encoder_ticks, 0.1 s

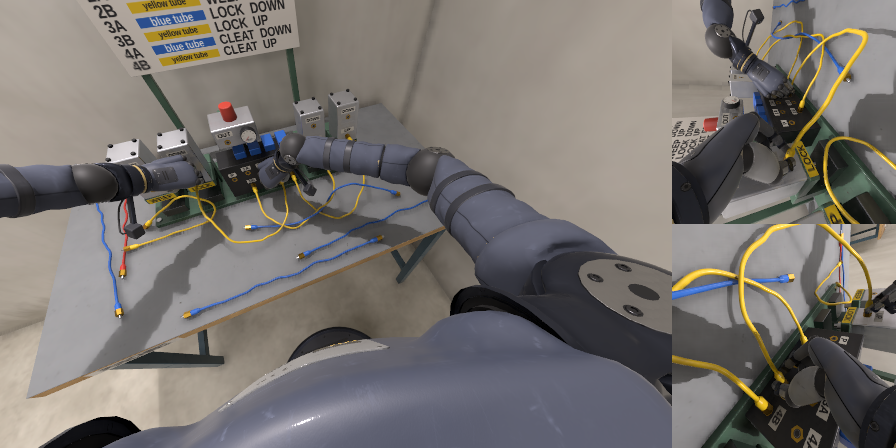R joints 66 16 -81 72 59 -48 -54, 653 -2 51, 61 -19 -77, -8 95 -30, 1, tips 17 35 124, 17 57 126, 7 45 62, -10 43 56, -22 41 51. L joints 114 43 -148 95 40 9 6, 629 219 143, 67 3 -74, -4 100 0, 1, tips 16 -35 123, 17 -56 125, 7 -45 63, -10 -43 56, -22 -42 51. Torso joints 754. Base. Camera 109 -21 601, 51 -16 -85, -30 -95 0
2797,2236,1128,2865,2717,1498,1435,1,17,35,124,17,57,126,7,45,62,-10,43,56,-22,41,51,3346,2539,366,3124,2500,2154,2119,1,16,-35,123,17,-56,125,7,-45,63,-10,-43,56,-22,-42,51,754,0,0,2048

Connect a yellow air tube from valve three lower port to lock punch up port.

2801,2225,1132,2832,2727,1508,1411,0,16,47,120,18,44,121,6,45,62,-10,43,56,-22,41,51,3348,2540,367,3121,2499,2151,2118,0,15,-52,117,19,-38,118,7,-45,63,-10,-42,56,-21,-41,52,754,0,0,2048
